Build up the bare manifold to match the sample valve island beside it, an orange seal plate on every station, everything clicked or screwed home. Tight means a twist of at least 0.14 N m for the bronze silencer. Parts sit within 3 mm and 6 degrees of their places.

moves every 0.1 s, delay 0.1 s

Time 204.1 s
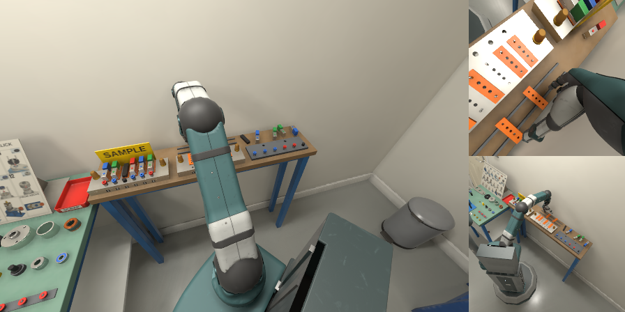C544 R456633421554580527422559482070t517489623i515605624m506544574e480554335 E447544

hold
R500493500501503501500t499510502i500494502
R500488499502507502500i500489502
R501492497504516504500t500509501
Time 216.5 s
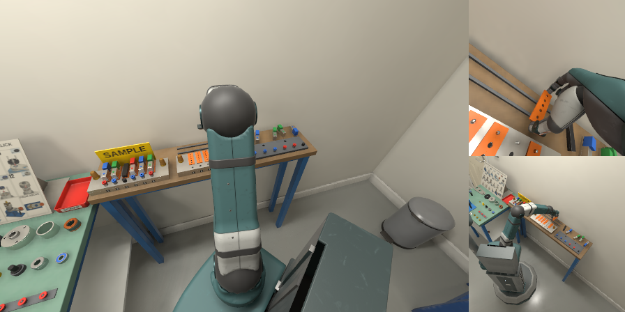C544 R480634424504600501482499598046t515505624i515588625m506544565e496540318 E447544

R507498455501494496500
R506502461500495496500
R504508474
R502512486500498499500
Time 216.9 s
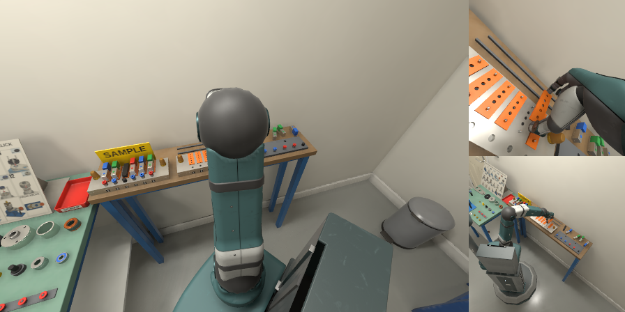C544 R483631407510599504474498597046t515505624i515588625m506544565e498535302 E447544

R501511495
R500506499
R500502500499500500500
R500501500
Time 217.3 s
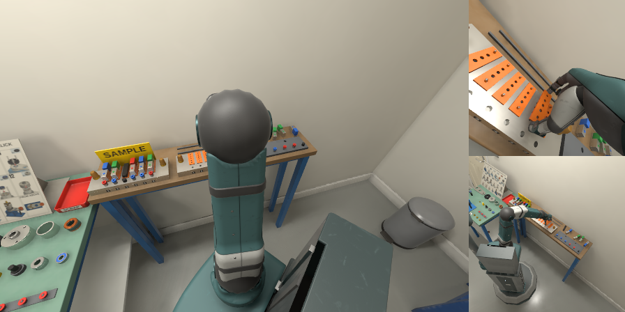C544 R483635403511599505472498596046t515505624i515588625m506544565e498535301 E447544

hold
hold
R500503500
R500505499
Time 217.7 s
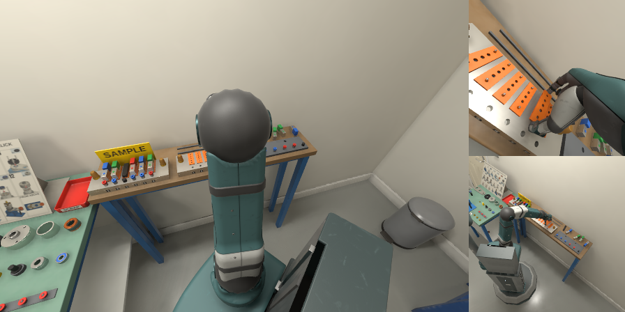C544 R483636403511599504472499596046t515505624i515588625m506544565e498535301 E447544

R500505499
R499503499
R500502500
R501501500
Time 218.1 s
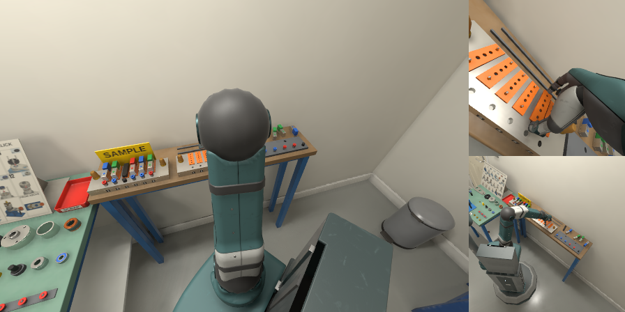C544 R483638403511599504472499596046t515505624i515588625m506544565e498535302 E447544

R501500501
R500500501
hold
R499500500
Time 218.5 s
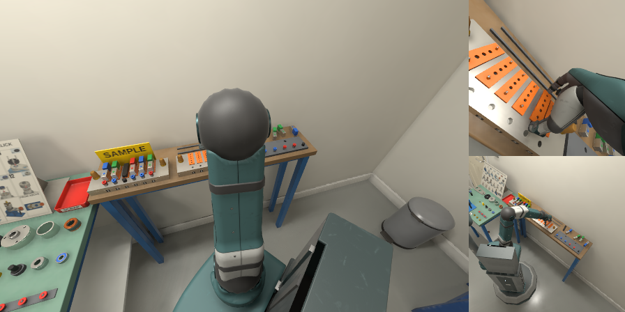C544 R483638403511599504472499596046t515505624i515588625m506544565e498535302 E447544

R499501500
R500501500
hold
hold
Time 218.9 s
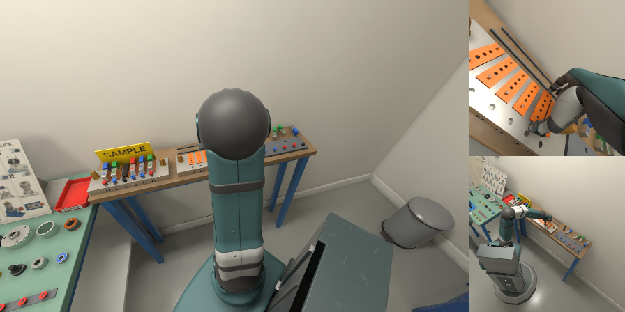C544 R483638403511599504472499596046t515505624i515588625m506544565e498535302 E447544

hold
Rt500504500i501496500
Rt500499500i500499500
Rt500498500i500502500
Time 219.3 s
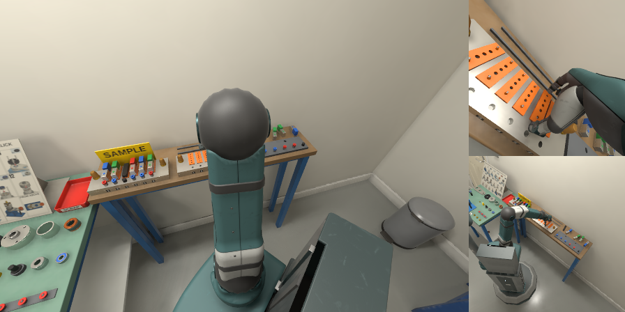C544 R483638403511599504472499596046t515505624i515588625m506544565e498535302 E447544

Rt500496500i500504500
Rt500494500i500508500m500500502
Rt500495500i500506500m500500505
Rt500498500i500503500m500500506
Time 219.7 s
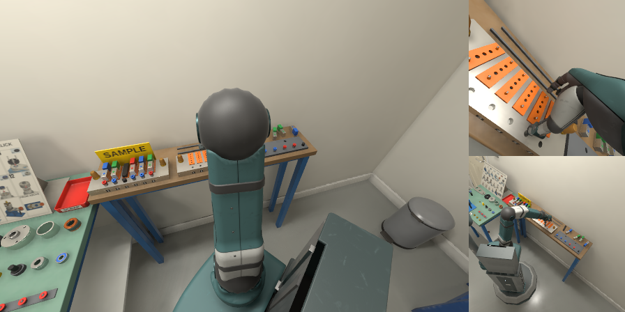C544 R483638403511599504472499596054t515500624i515594625m506544566e498535302 E447544

Rm500500506
R500495500i500499500m500500504
R500486499
R500483499m500500501
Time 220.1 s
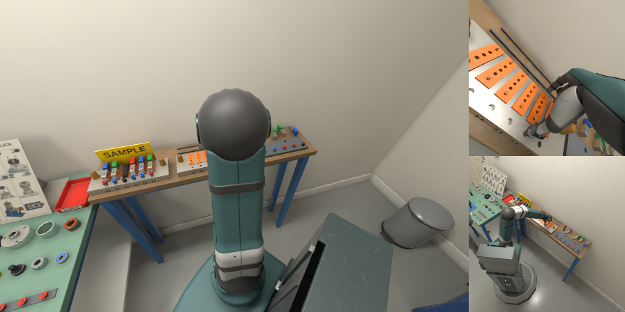C544 R483637403511599504472499596055t514499624i515595625m506544573e498535302 E447544

Rm500500501
R500498501
hold
hold
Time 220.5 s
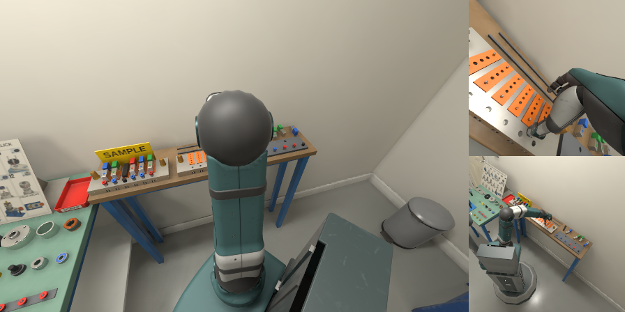C544 R483633403511599504472499596055t514499624i515595625m506543574e498534299 E447544

R502486502t500501500i500499500
R505474506501499498500
R515476516503496495500
R525487528504494491500
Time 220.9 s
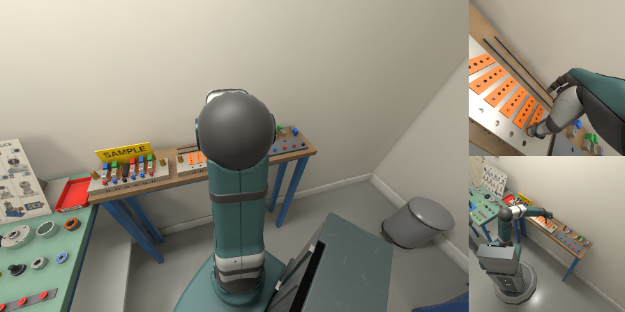C544 R485626405513599505471498596054t515500624i515594625m506543574e499534298 E447544

R535496541506492487500
R541500547507490484500
R543502548507489483500
R541506545507490484500
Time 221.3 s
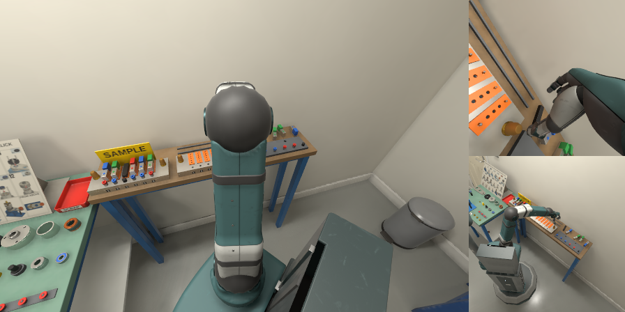C544 R500624422530594516459498591054t515500624i515594625m506544574e500536307 E447544

R533519535506492487500
R523532523504495491500
R512535511502497495500
R505530504
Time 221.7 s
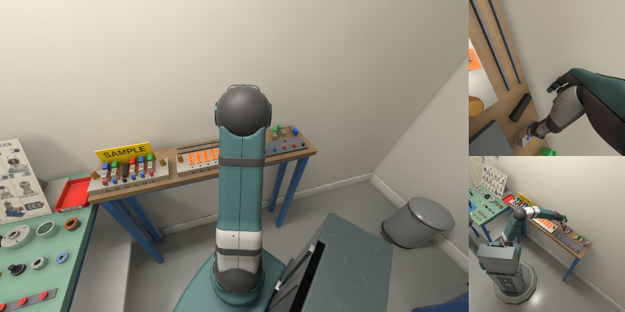C544 R512633435543587525450500587054t515500624i515594625m506544574e502542321 E447544

R501517500
hold
hold
R500500500
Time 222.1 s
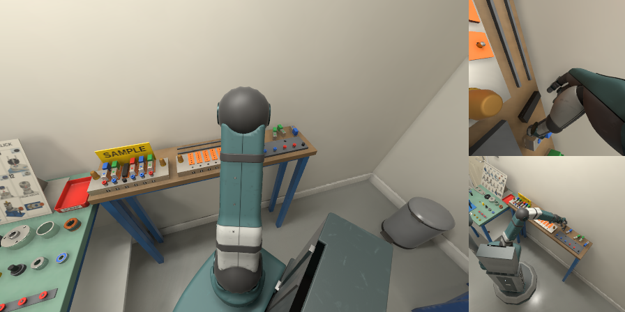C544 R513639435543586525449500586054t515500624i515594625m506544574e503544325 E447544

R500501500
R500507500
R500513499501499499500
R500515500
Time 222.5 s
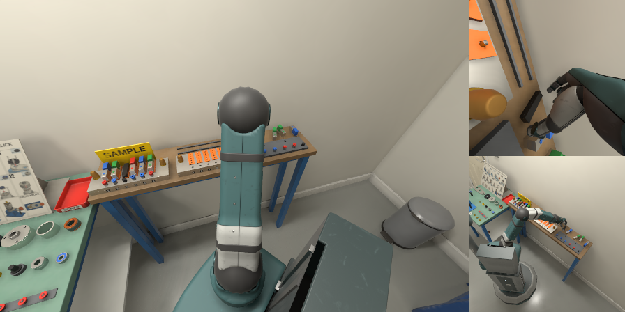C544 R513641436544586526449500586054t515500624i515594625m506544574e503544326 E447544

R500513500
R500508500
hold
hold
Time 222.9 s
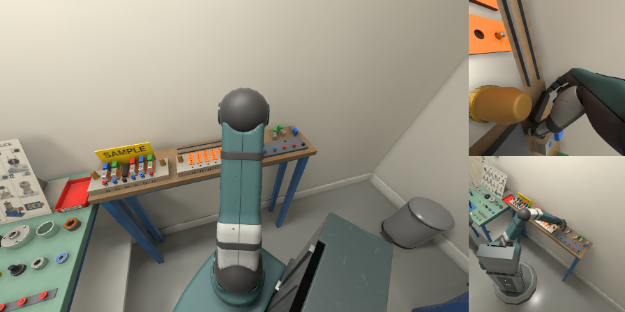C544 R513646435544586527449500586054t515500624i515594625m506544574e503546328 E447544

Rt500506500i500493500
hold
Rt500506500i500493500
Rt500506500i500493500
Rt500503500i500496500
Rt501505501i501495501m500500498
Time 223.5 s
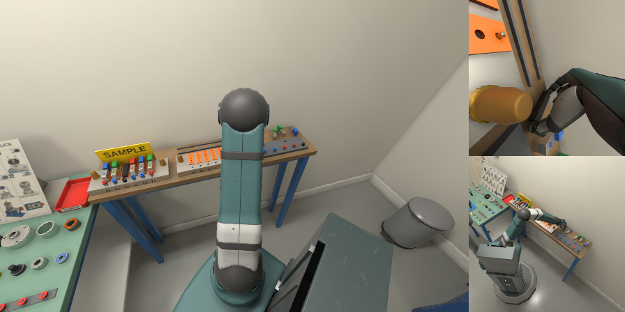C544 R513646435544586527449500586045t515505624i515587625m506544574e503546328 E447544

Rm500500497
Rm500500497
Rt500505500i500496500m500500497
hold
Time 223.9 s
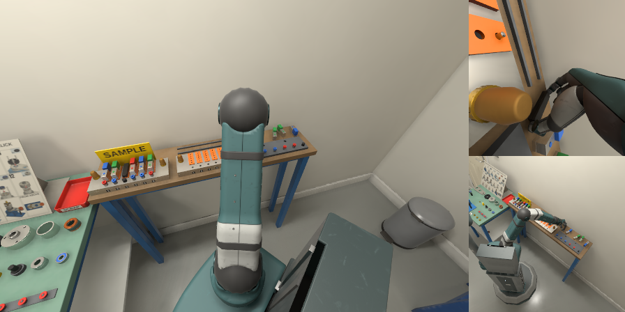C544 R513646435544586527449500586045t515505625i515586626m506544571e503546328 E447544

hold
R501500501498508507500
R502499502496515515500m500500499
R503499502495521519500
R503499502495523520500
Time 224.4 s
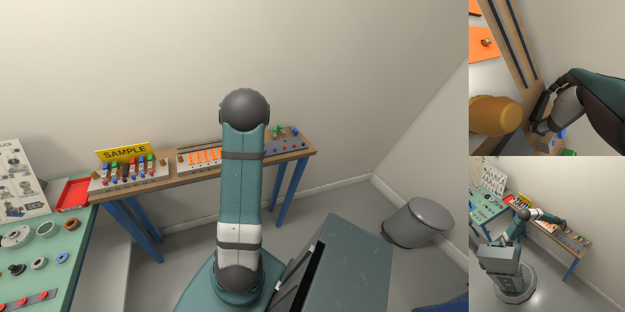C544 R513646436538590520458497591045t514505624i515587625m506544569e503546329 E447544

R503499502495524520500
R503500502496524519500
R503501502496521516500
R502500501497517513500t502503500i500496500
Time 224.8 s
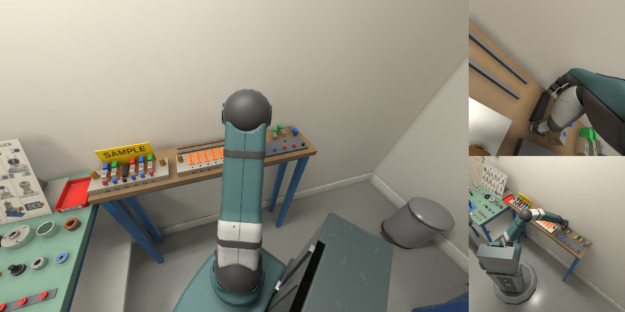C544 R513646436514599504492497600045t514505624i515587625m506544569e505547330 E447544

R501500500498510507500t500501500i500499500
R501500500t499499500i500501500
Rt499497500i500503500
Rt499495500i500505500
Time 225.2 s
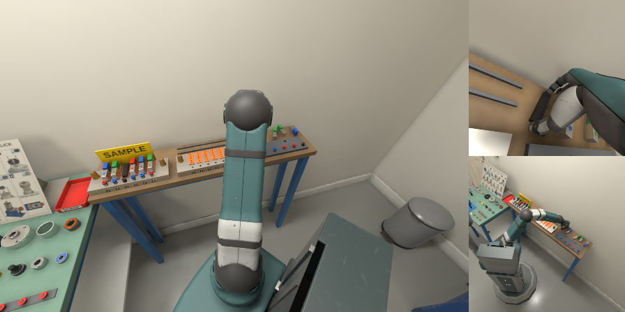C544 R513646436502600500508500600046t514505624i515588625m506544569e506548331 E447544

Rt500496500
Ri500504500m500500502
Rt501499500m500500504
Rm500500504
